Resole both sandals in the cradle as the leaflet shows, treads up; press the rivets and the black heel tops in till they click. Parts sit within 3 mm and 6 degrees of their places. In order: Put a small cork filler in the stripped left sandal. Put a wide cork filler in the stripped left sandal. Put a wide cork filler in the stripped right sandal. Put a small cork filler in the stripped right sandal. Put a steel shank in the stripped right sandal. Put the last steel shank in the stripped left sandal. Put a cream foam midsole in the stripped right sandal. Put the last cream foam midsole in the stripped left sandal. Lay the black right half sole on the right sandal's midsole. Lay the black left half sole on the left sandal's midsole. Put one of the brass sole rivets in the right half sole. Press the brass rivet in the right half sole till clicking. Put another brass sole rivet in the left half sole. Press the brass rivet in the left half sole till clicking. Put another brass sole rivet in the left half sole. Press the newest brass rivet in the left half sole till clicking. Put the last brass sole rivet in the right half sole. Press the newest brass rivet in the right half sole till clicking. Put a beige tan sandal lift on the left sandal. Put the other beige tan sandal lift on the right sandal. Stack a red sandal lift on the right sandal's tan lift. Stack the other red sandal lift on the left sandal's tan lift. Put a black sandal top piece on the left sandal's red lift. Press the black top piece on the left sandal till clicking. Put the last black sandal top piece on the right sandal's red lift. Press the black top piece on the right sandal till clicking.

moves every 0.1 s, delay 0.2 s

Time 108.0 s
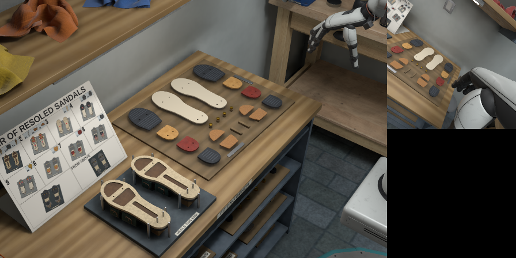C541 R624753638501600500421501562136t521485675i530648677m506649678r482650673l460647646e669671522

hold
Rt510505502i500505498m500501500
Rt552537501i502521490m500513498r500506498l500501499
Rt582581481i505540476m500532493r498517494l496506496
Rt571616452i507548465m500549483r495541479l491514490
Rt514622433i506535472m501551472r494541476l485526478
Rt475588447i503517484m501534475r495534475l487524478
Rt474542474i502508492m501513488r498513489l492514486
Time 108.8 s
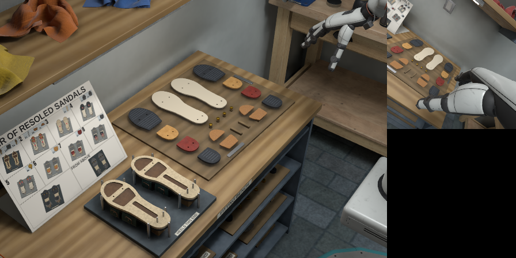C541 R624753638500600500421500562101t605559658i534682659m505682671r480670665l457649644e669671522

Rt487511494i501505495m500499501
Rt497492511i502494505m500464524r501481515l499497502
Rt488483520i504480517m500385522r505414528l503465519
Rt476476523i504469522m501351465r509361485l516406508
Rt462476516i502470519m501389416r509379426l523390460
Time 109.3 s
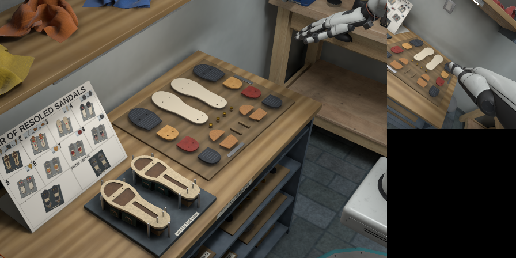C541 R624753638500600500421500562038t584642610i538698645m506705657r476697647l445668629e669671522

Rt467488506i500479511r505441416l516426430
Rt478494499l510477447
R500500500t491493495i500494502m500501492r500501488l504500481
Rt503490497i500497501r500501496l501502493
Rt500496499l500502496 B503503500
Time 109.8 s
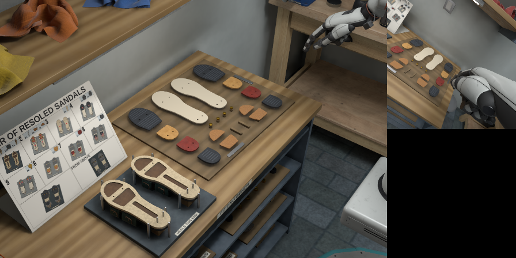C541 R624753638501600500421501562000t544622637i541659671m507557593r486553587l468551584e669671522

Rt499496499l500502496 B510511500
Rl500500499 B519521500
B528530500
B535537500
B540542500
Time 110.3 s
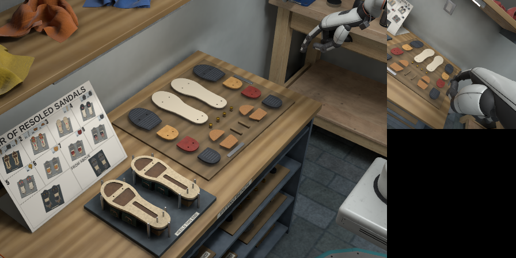C541 R618752637500600500421500562000t546611634i541656672m507557591r486554583l469554578e663671521

B541544500
B540544500
B537540500
B532534500
B524526500
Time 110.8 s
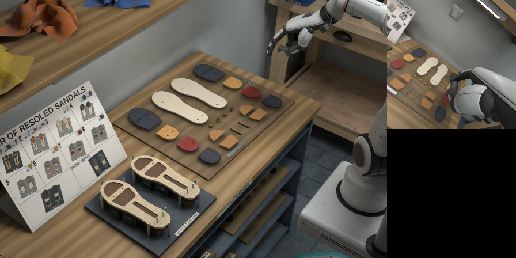C541 R587753632501600500421501562000t546611634i541656672m507557591r486554583l468553578e633671516

B515517500
hold
hold
hold
hold
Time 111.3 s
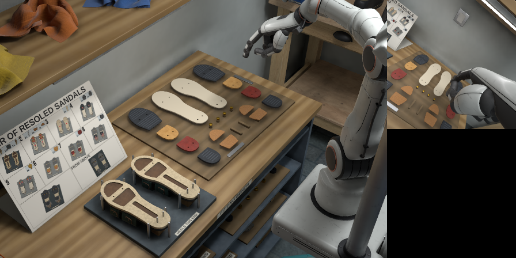C541 R570753629501600500421501562000t546611634i541656672m507557591r486554583l468553578e616671513

hold
hold
hold
hold
R500503500e500503500
R500508500e500508500
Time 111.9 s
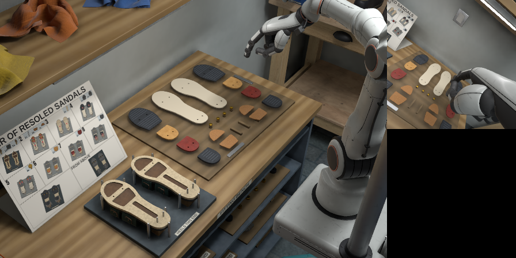C541 R571753629501600500421501562000t546611634i541656672m507557591r486554583l468553578e616671513

R500514499e500515500
R500519499e500519500
R500523500e500520500
R500524500e500520501
R501523500e500520500
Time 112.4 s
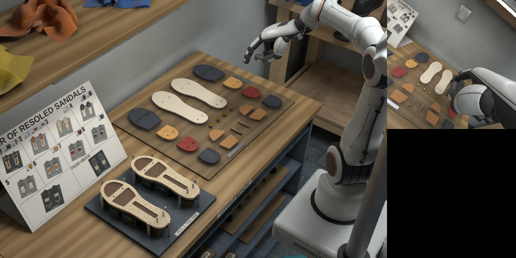C541 R571760629501600500421501562000t546611634i541656672m507557591r486554583l468553578e616676513

R501520500e500520500
R500520500e500520500
R500519500e500520500
R500519500e500520500
R500518500e500520499
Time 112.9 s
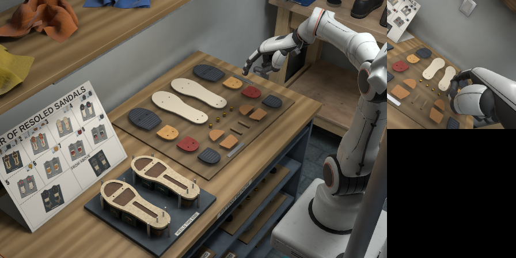C541 R571773629500600500421501562000t546611634i541656672m507557591r486554583l468553578e616688514

R500518499e500520499
R501519499e500520499
R501519500e500520500
R500520500e500520500
R500519500e500520500
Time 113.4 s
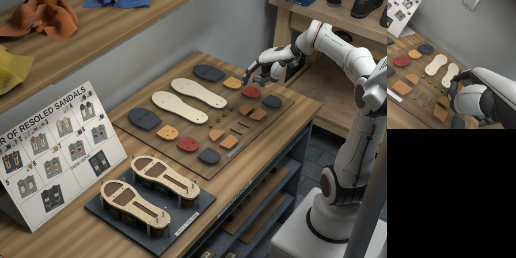C541 R571783629501600500421501562000t546611634i541656672m507557591r486554583l468553578e616699514

R500519500e500520500
R500519500e500520500
R500518500e500520499
R500514499e500521499
R500508499e500515499
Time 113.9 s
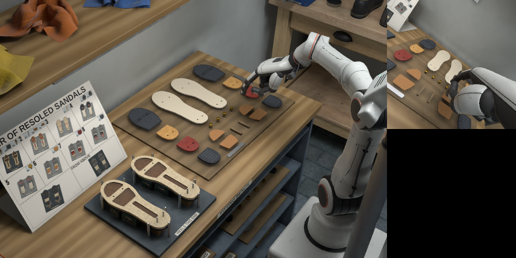C541 R571794629501600500421501562000t546611634i541656672m507557591r486554583l468553578e616710514

R500503500
hold
hold
hold
hold
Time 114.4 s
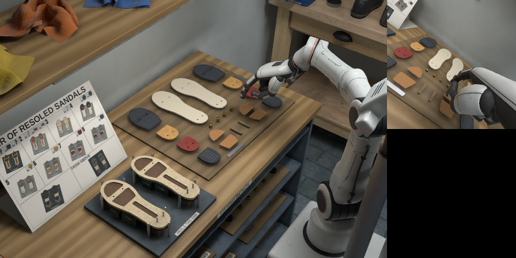C541 R571798629501600500421501562000t546611634i541656672m507557591r486554583l468553578e616716513

R500493504
R499489513
R499497530
R498509545
R497515553
R496516554
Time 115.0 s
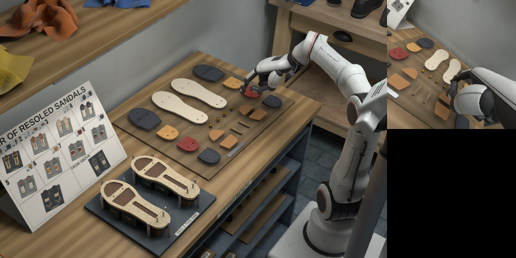C541 R571795636501600500421501562000t546610634i541656672m507557591r486554583l468553578e615715520

R497516554501500500500
R497516554
R497516553
R497515552
R497515553
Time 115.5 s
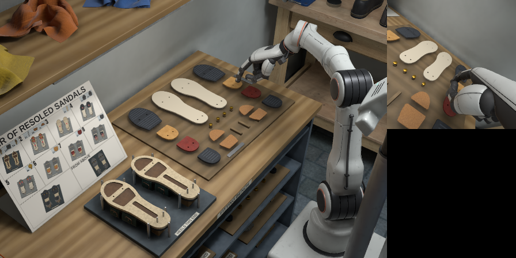C541 R569803665501600498421502561000t546610634i541656672m507557591r486554583l468553578e611720551

R497515553502500500500
R497514546
R498512540
R499510526
R499507513
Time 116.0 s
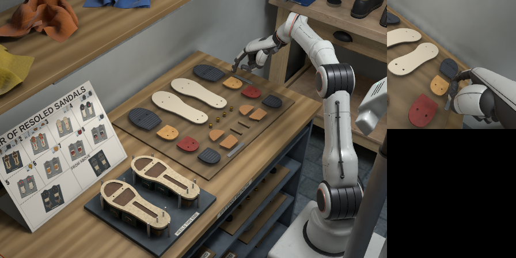C541 R567812694502600498421503561000t546610634i541656672m507557591r486554583l468553578e608735578

R500503505
hold
hold
hold
hold
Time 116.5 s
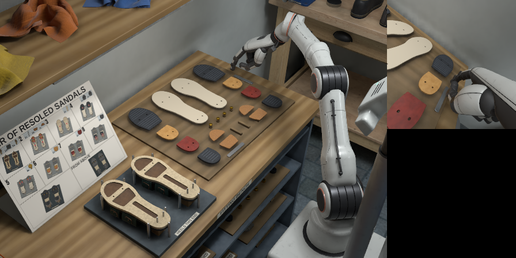C541 R567816702501600499421502561000t546610634i541656672m507557591r486554583l468553578e608741585

hold
R500498498
R500497498
R500497498
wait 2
R500506499
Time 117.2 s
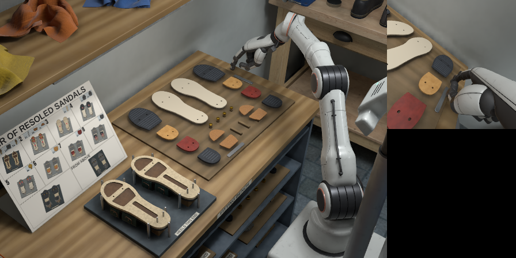C541 R567815702501600499421501561000t546610634i541656672m507557591r486554583l468553578e608741584

R500513499
R501514498
R501510498
R504504496500500500500
R507500493
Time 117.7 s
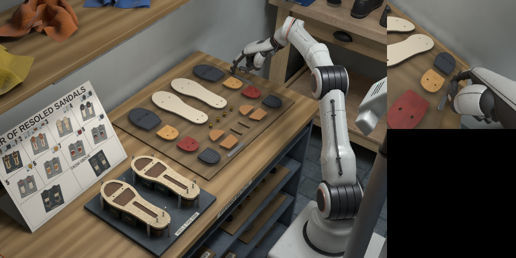C541 R567820702501600499421502561000t546610634i541656672m507557591r486554583l468553578e607741585

R509498492
R509498493
R509499493
R508499493
R504498495
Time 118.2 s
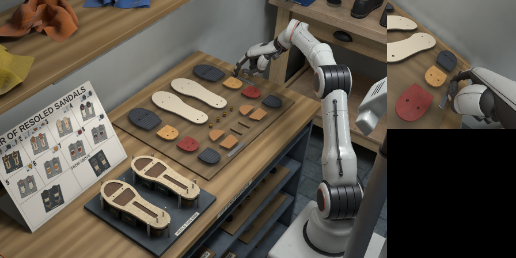C541 R571821699501600499421501561000t546610634i541657672m507557591r486554583l468553578e609739582

Ri500499501
hold
hold
R502500495
R504500491
R504499490i500499500
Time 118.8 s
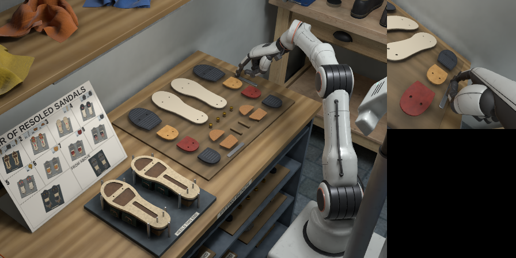C541 R572821697501600499421502561000t546610634i541657672m507557591r486554583l468553578e610738581

R503499491
R502499494
Ri500498500
hold
Ri500497501
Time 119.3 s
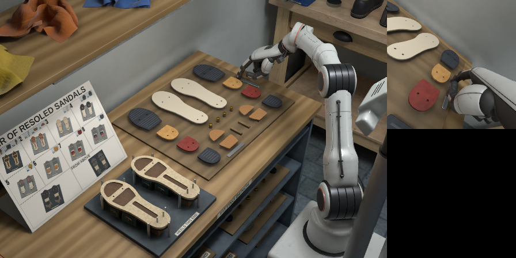C541 R574821693501600499421501561000t546610634i541657672m507557591r486554583l468553578e610735578

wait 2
R502499499
R504499499
hold
R502499499i499499500
hold
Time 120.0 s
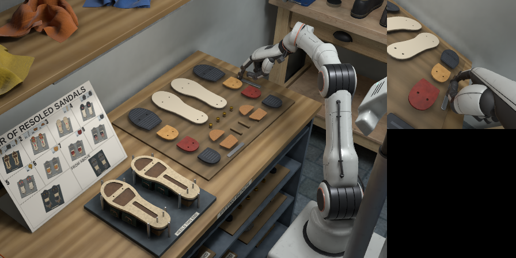C541 R575821694501600499421502561000t546610634i541655672m507557591r486554583l468553578e611735578

Ri499500500
hold
hold
R503498495
R507498492
R509498491i501499501
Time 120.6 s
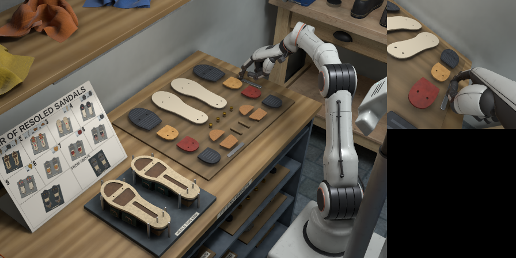C541 R575821693501600499421502561000t546610634i540656672m507557591r486554583l468553578e611735578

R509500491i501500501
R509499490
R509499490
R509500490i500498500
R509499491
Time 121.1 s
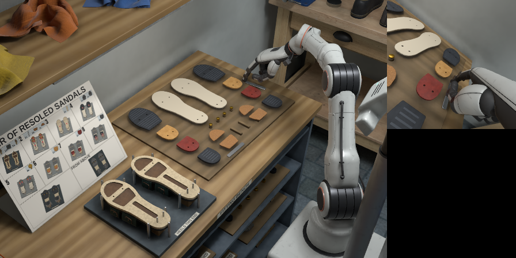C541 R580821689501600499421501561000t546610634i541657672m507557591r486554583l468553578e612732574

R508499491i500498500
R508499491
R509499490
R509499490
R508499491
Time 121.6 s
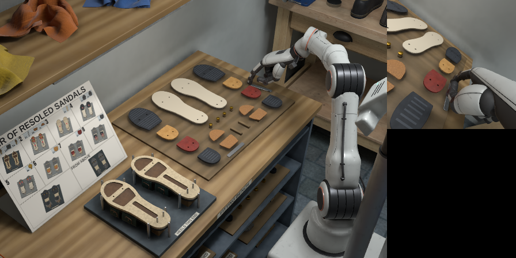C541 R584821684501600499421501561000t546610634i541656672m507557591r486554583l468553578e614729570

R508499491
R508499491
R508499491
R505499494
hold
